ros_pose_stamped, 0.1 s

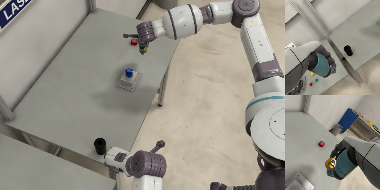R 708 -601 144, 0 -2 -100, 13 -99 2, 34, tips 22 29 153, 30 85 155, 6 81 155. L 617 111 224, 1 -1 -100, -98 22 -1, 0, tips 21 -51 153, 30 -66 154, 6 -64 154. Camera 479 463 1243, 11 -56 -82, -97 -25 4
right_pose: {position: {x: 0.7080, y: -0.6010, z: 0.1439}, orientation: {x: 0.998, y: 0.065, z: -0.003, w: 0.008}}
right_gripper: {position: 0.0338}
right_thumb: {thumb_x: 0.0218, thumb_y: 0.0287, thumb_z: 0.1530}
right_index: {index_x: 0.0303, index_y: 0.0849, index_z: 0.1548}
right_middle: {middle_x: 0.0056, middle_y: 0.0810, middle_z: 0.1546}
left_pose: {position: {x: 0.6174, y: 0.1109, z: 0.2244}, orientation: {x: -0.624, y: 0.781, z: -0.004, w: 0.001}}
left_gripper: {position: 0.0000}
left_thumb: {thumb_x: 0.0210, thumb_y: -0.0509, thumb_z: 0.1531}
left_index: {index_x: 0.0297, index_y: -0.0662, index_z: 0.1543}
left_middle: {middle_x: 0.0060, middle_y: -0.0636, middle_z: 0.1539}

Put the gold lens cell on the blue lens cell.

right_pose: {position: {x: 0.7283, y: -0.5383, z: 0.1641}, orientation: {x: 0.971, y: 0.240, z: -0.003, w: 0.002}}
right_gripper: {position: 0.0189}
right_thumb: {thumb_x: 0.0227, thumb_y: 0.0388, thumb_z: 0.1512}
right_index: {index_x: 0.0300, index_y: 0.0780, index_z: 0.1533}
right_middle: {middle_x: 0.0059, middle_y: 0.0774, middle_z: 0.1534}
left_pose: {position: {x: 0.6174, y: 0.1112, z: 0.2244}, orientation: {x: -0.624, y: 0.781, z: -0.005, w: 0.002}}
left_thumb: {thumb_x: 0.0213, thumb_y: -0.0530, thumb_z: 0.1526}
left_index: {index_x: 0.0296, index_y: -0.0640, index_z: 0.1543}
left_middle: {middle_x: 0.0060, middle_y: -0.0636, middle_z: 0.1538}
